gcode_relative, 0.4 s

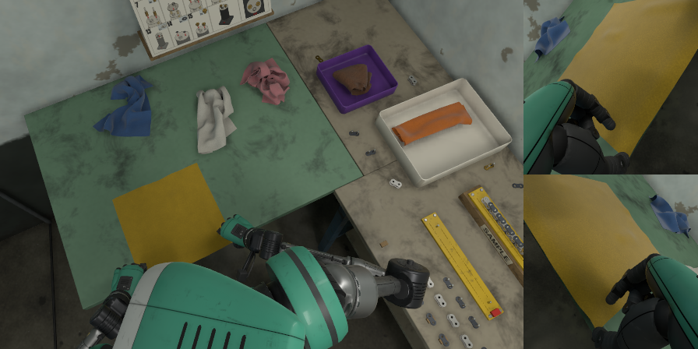R 295 -137 848, 13 7 -99, 86 49 14, 17, tips 15 24 124, 15 69 125, 6 44 74, -10 40 66, -22 39 59. L 299 136 849, 10 -5 -99, -87 49 -11, 17, tips 15 -25 125, 15 -69 125, 6 -44 74, -10 -40 66, -22 -39 59. Base. Camera -14 -92 2042, 35 -17 -92, -45 -89 0

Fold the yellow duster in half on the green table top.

T1 G91 G1 X-13.1 Y-3.6 Z-4.3 A7.0 B-12.0 C-0.5 S17.0
T2 G91 G1 X-13.3 Y3.3 Z-3.8 A-6.9 B-12.0 C0.5 S16.3
